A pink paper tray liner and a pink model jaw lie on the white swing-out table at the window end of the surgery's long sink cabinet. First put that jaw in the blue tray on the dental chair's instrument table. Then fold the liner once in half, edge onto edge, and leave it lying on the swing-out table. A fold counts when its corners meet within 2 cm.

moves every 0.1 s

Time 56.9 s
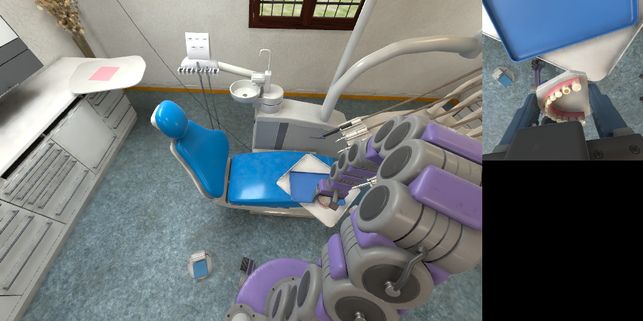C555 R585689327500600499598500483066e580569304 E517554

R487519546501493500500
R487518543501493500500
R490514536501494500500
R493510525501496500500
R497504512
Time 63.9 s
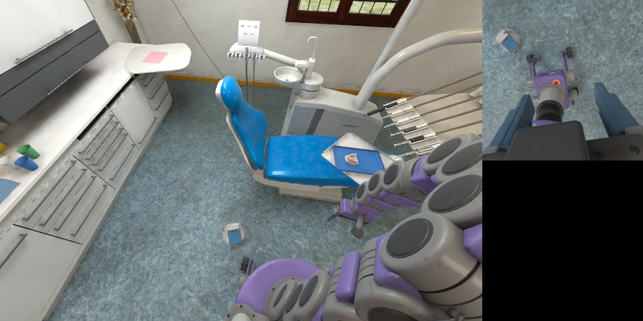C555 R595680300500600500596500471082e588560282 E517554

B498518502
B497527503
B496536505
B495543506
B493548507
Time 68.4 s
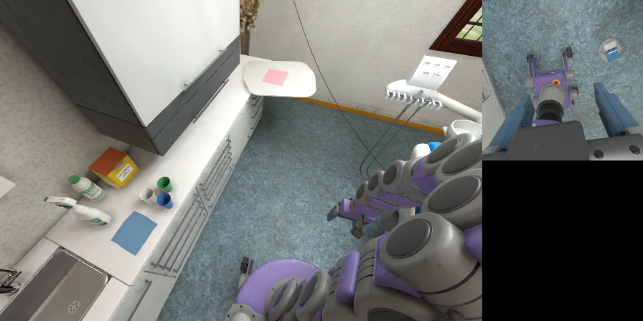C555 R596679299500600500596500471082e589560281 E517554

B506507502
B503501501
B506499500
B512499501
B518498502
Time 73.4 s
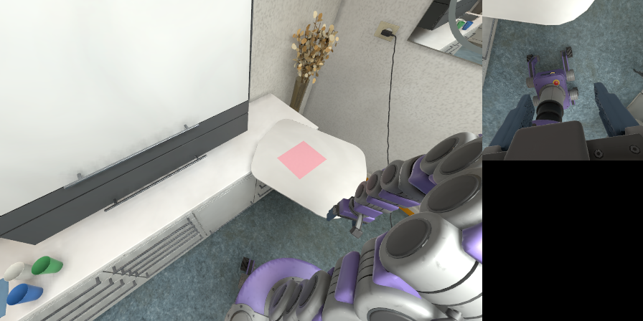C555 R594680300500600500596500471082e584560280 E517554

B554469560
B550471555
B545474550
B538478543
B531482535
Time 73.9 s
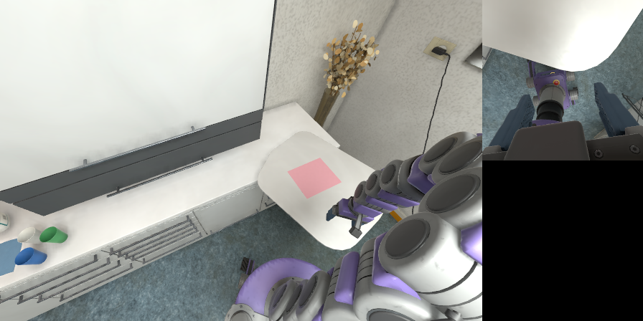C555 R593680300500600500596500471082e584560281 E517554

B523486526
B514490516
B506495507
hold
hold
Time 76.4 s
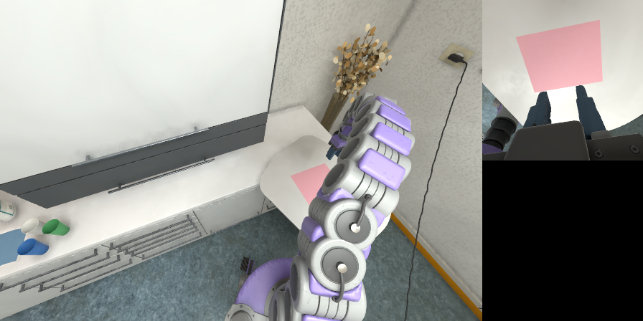C555 R605673374500600499592501538036e583579328 E517554

hold
R500498499501500500500
hold
hold
R500502500e499506502
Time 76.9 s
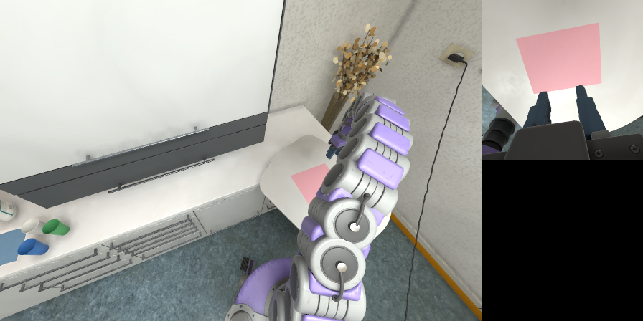C555 R605673375500600500592500538036e583579329 E517554

R500508499e499512502
R500514499e500518502
R500519499e500522502
R500523499e500525503
R500520499e500523503
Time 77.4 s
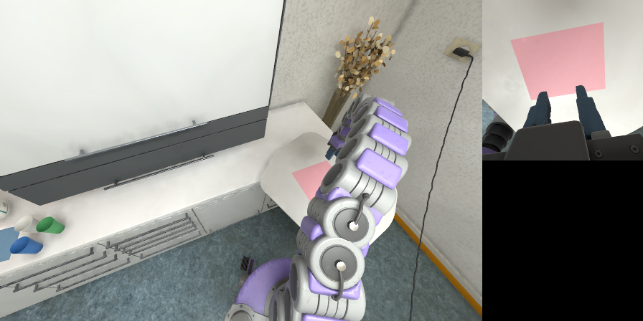C555 R605676375500600500592500538036e583580329 E517554

R500516499e500520502
R500516499e500520502
R500517499e500521502
R500517499e499522502
R500516499e499521501
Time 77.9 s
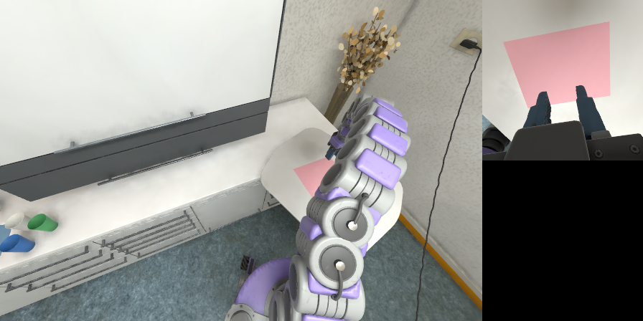C555 R605675375500600500592500538036e583580329 E517554

R499517499e500521502
R499519499e500523502
R500520499e500524502
R500520499e500524502
R500519499e500523502
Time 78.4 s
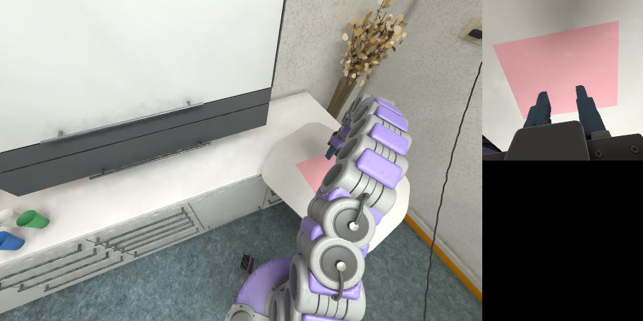C555 R605675375500600500592500538036e583580329 E517554

R500517499e500522502
R500513499e499520501
R500507499
hold
hold
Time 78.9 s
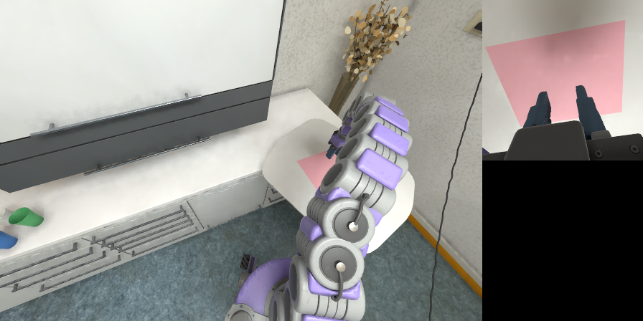C555 R605674375500600500592500538036e583580329 E517554

hold
hold
hold
R501512494
R502526488
R503533487
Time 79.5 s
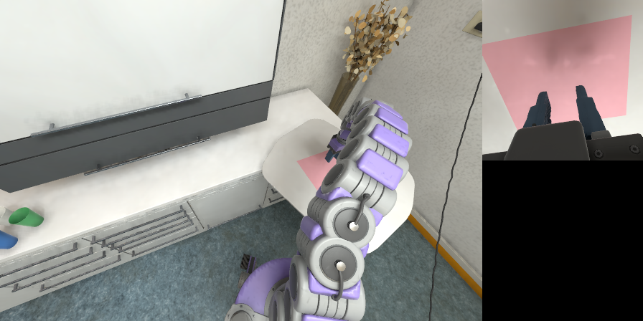C555 R606680373500600500592500538036e584583328 E517554

R502533489
R501526494
R500517498
R500512499
R500510499
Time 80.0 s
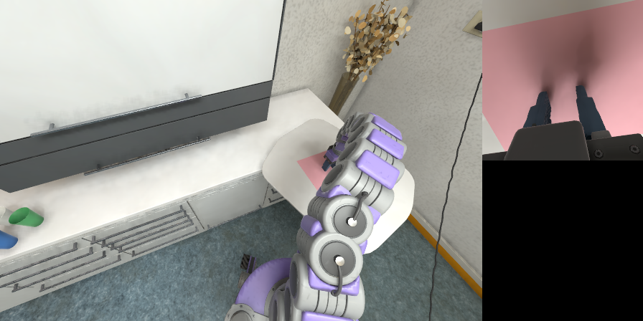C555 R606693370500600500592500538036e586591329 E517554

hold
hold
R500504499500500500490
R500503499500500500490
R500503498500500500490
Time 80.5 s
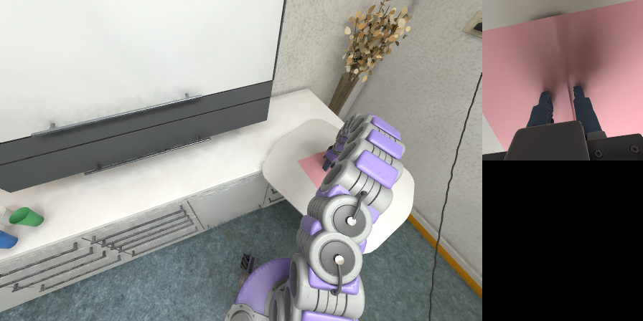C555 R606693371500600500592500538027e587591330 E517554

R500503498500500500490
hold
hold
hold
R500503499500500500492
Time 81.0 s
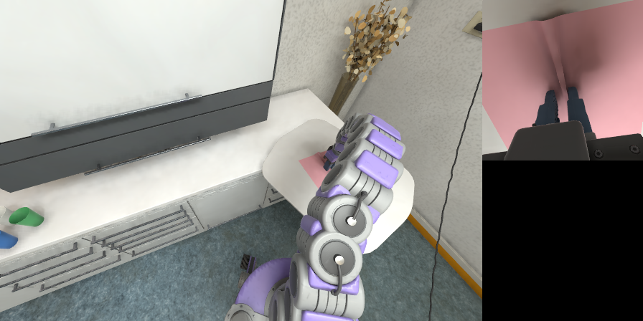C555 R606693370500600500592500538017e587591330 E517554

hold
hold
hold
R499503498500500500495
hold
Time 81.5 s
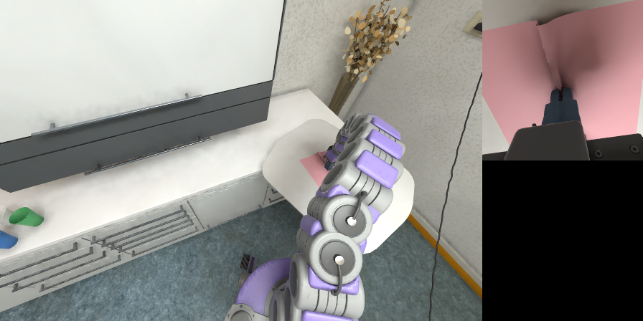C555 R606693371500600500592500538002e586591330 E517554

hold
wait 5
R500496498
R500489498
R500479499
R499475499
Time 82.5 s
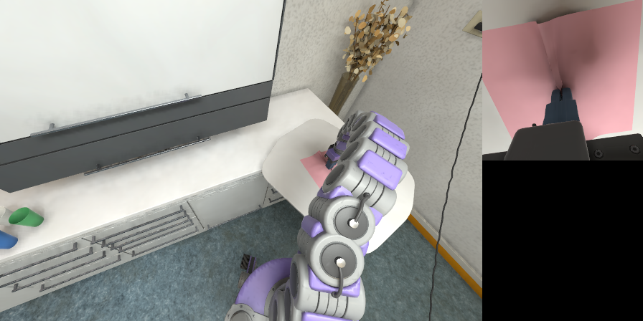C555 R606689370500600500592500538002e586588328 E517554

R499482499
hold
hold
hold
hold
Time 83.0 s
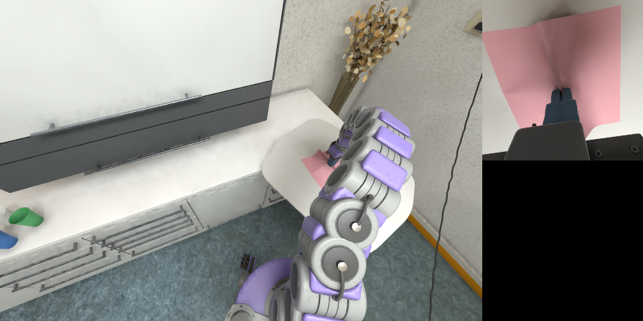C555 R606685370500600500592500538002e586585327 E517554

R504477501
R508457503
R502453500
R493465496500500499500
R481481491501500495500
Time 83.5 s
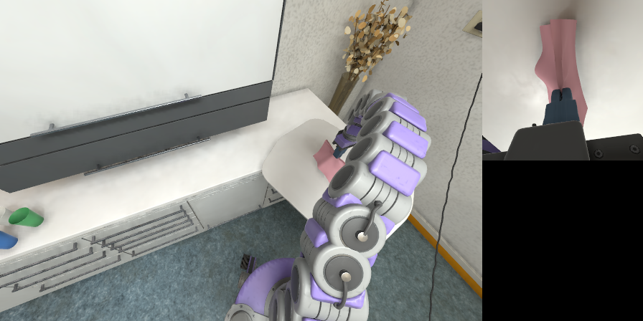C555 R606667370502600501592498538002e584574324 E517554

R473495488503500491500
R468503487504500490500
R466506487505500488500
R465510486505500487500e455494495
R464514485506500485500e448501498
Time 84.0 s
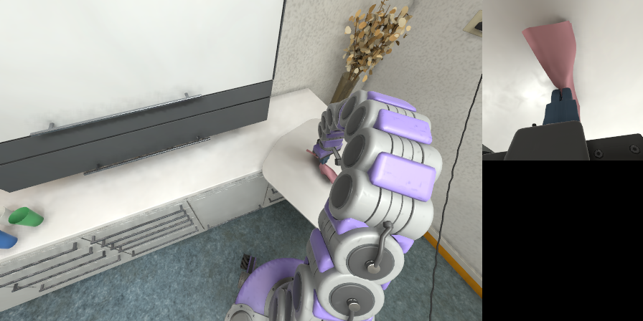C555 R588670363525596510589473537002e566564319 E517554

R463518485507500484500e435509503
R464519486507500484500e424517505
R468521486506500485500e420528504
R472522488506500485500e419538500
R476521490507500485500e422546494
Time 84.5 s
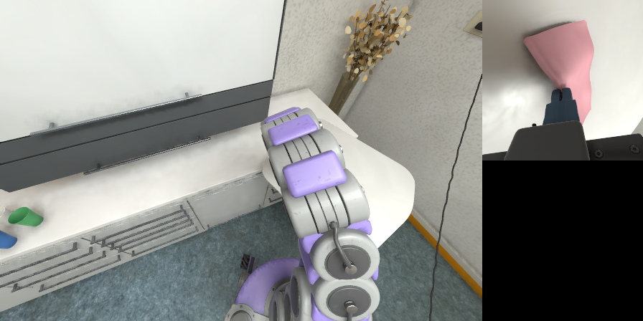C555 R572682356553582522575443532002e524576319 E517554

R480520489507500484500e427550488
R483518491507500484500
R485515494506500485500
R491507496504500491500
R498501497
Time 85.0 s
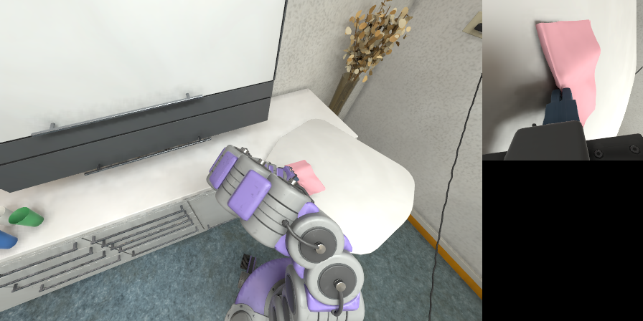C555 R565690353571564530559423525002e494601311 E517554

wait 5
R501499499
hold
hold
R501498499
hold
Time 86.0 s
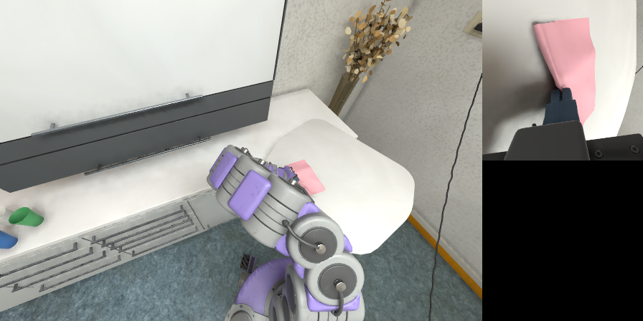C555 R565690353570565529559424525002e494601311 E517554

hold
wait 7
R503495500500500500516
R505492501
hold
hold
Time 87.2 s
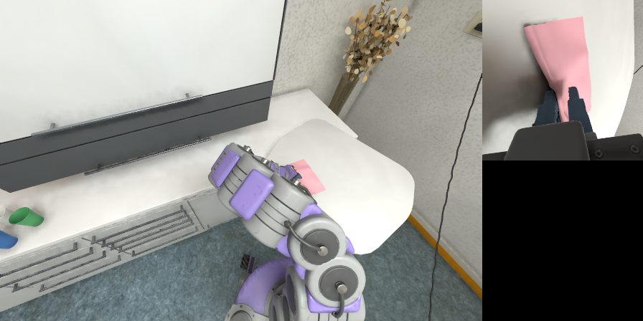C555 R566689353570565529560424525018e495600311 E517554

hold
R499498498
R490493495500500501500
R481487491499500504500
R481482491497501507500
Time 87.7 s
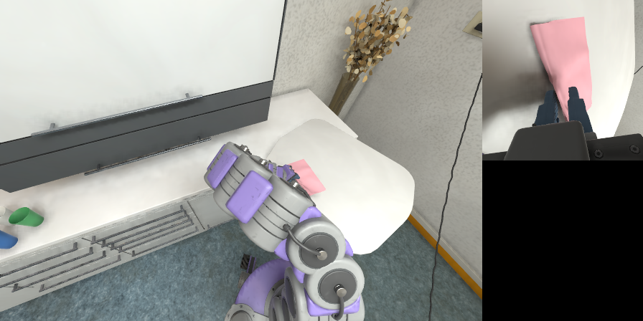C555 R562686351569567529561425526018e493595309 E517554

R486478493496501509500
R491474495495500512500
R494471495494500514522
R498469497494501516500
R500470497493501516540
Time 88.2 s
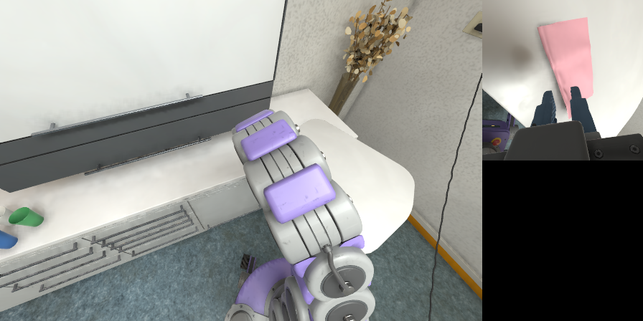C555 R556673349551583522577444532028e513568309 E517554

R501470498493500515535
R500471499494500515540
R499471499494501515538
R499473497494500514540
R500478497495500511500e542495489
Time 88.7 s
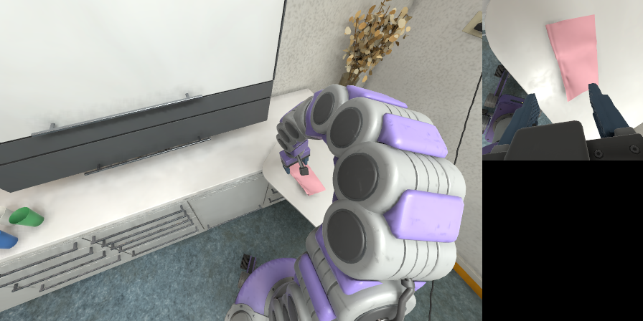C555 R555658349526596512588471537073e546552304 E517554

R500484497496500508500
R500491498
hold
hold
hold
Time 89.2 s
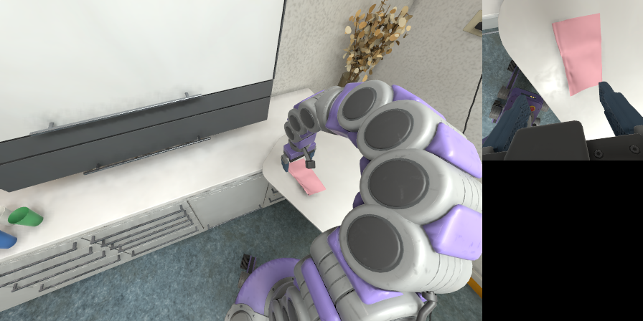C555 R555653349520598508590479538094e553550301 E517554

hold
hold
R500499499500500501500
hold
hold
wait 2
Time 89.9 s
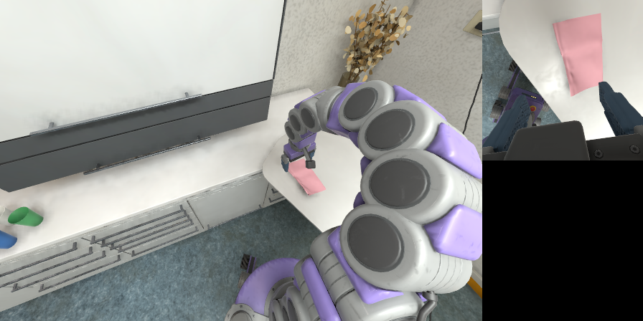C555 R555653349519598508590479538094e554550301 E517554

R501498499
hold
hold
hold
hold
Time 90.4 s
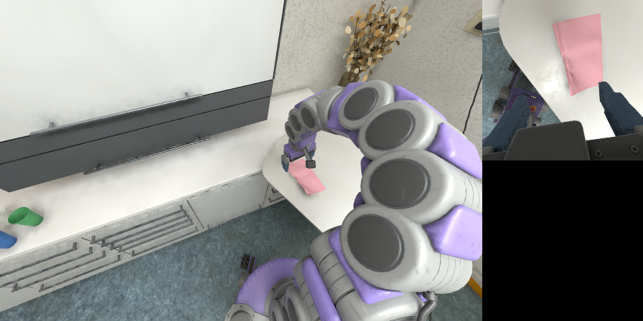C555 R555653349519598508590479538094e554550301 E517554

done
